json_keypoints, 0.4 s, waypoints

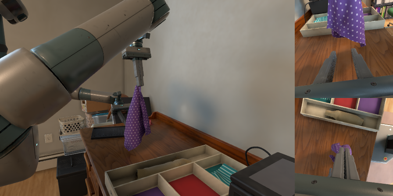R 540 95 346, 0 -26 -97, -100 0 0, 2. L 562 233 103, 0 -91 -41, -100 0 0, 41. Base. Camera 158 -584 423, 52 84 -18, 85 -52 2
{"right": {"points": [539.3, 126.1, 461.6, 550.6, 95.0, 345.7, 528.7, 95.0, 345.6]}, "left": {"points": [562.2, 342.5, 152.2, 531.5, 233.0, 103.4, 592.1, 232.8, 103.3]}, "base": [0.0, 0.0, 0.000]}

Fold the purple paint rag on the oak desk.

{"right": {"points": [539.3, 126.2, 461.6, 549.6, 95.2, 345.7, 529.6, 95.2, 345.7]}, "left": {"points": [562.2, 342.6, 152.2, 531.5, 233.0, 103.4, 592.1, 232.8, 103.3]}}
